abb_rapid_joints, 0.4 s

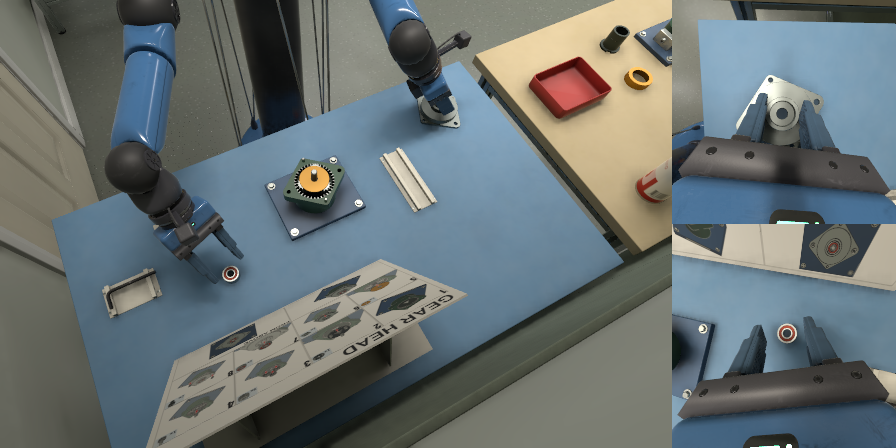R joints 7 5 91 25 -70 134, 571 -186 65, 47 34 -81, 59 -81 0, 50. L joints 2 -24 114 -33 -90 -90, 276 344 36, -2 54 -84, 100 4 0, 43. Torso joints 804. Base. Camera 832 -62 763, -38 12 -92, 23 97 3
T_ROB_R: MoveAbsJ [6.9,5.1,90.9,25.0,-70.1,134.1], vmax, fine, tool0;
T_ROB_R: g_MoveTo 49.8;
T_ROB_L: MoveAbsJ [2.0,-24.4,114.1,-33.0,-90.0,-89.7], vmax, fine, tool0;
T_ROB_L: g_MoveTo 42.5;
Set_torso [804.3];
Set_base [0.0,0.0,0.0];

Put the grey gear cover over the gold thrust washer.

T_ROB_L: MoveAbsJ [1.6,-24.6,115.4,-33.0,-90.9,-90.5], vmax, fine, tool0;
T_ROB_L: g_MoveTo 32.4;
Set_base [0.0,0.1,0.0];
